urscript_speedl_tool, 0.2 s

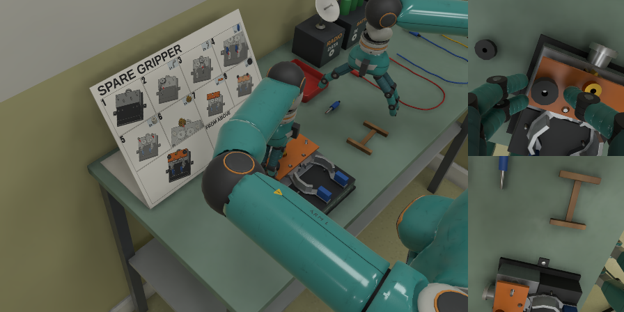R 316 776 871, 0 100 0, 89 0 -46, 126, tips 0 -90 136, 12 89 137, -12 89 138. L 115 828 710, 0 100 0, 45 0 89, 34, tips 0 26 145, 12 -25 146, -12 -25 146. Base. Camera 915, 2 75 66, 100 -3 0

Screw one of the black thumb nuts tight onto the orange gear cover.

speedl(in_tool([0.000, 0.000, 0.000, 0.00, 0.00, 0.00]), a=5) # right
rq_move(0) # right
set_thumb([0.000, 0.000, 0.000]) # right
set_index([0.000, 0.000, 0.000]) # right
set_middle([0.000, 0.000, 0.000]) # right
speedl(in_tool([0.003, -0.006, 0.002, 0.00, 0.01, -2.18]), a=5) # left
rq_move(186) # left
set_thumb([0.000, 0.000, 0.000]) # left
set_index([0.000, 0.000, 0.000]) # left
set_middle([0.000, 0.000, 0.000]) # left
set_base([0.000, 0.000, 0.00])
